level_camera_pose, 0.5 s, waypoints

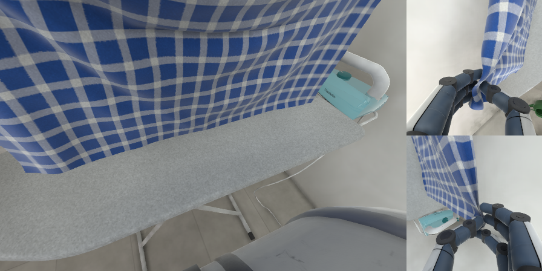R 311 -48 363, -29 65 71, -25 -76 60, 0, tips 0 6 141, 23 18 145, 0 23 147, -23 0 143. L -208 -49 146, -29 65 70, 25 76 -60, 0, tips 0 17 142, 23 8 143, 0 0 147, -23 -6 144. Camera 1263, 0 75 66, 100 0 0
R578488341471565571475424560000t500500500i500500500m500500500r500500500 L448488287471565570525576440000t500500500i500500500m500500500r500500500

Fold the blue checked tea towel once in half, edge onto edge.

R580487336470562573477421557000t500506496m500488497 L450487282469562572523579443000t500490496i500502499m500509495
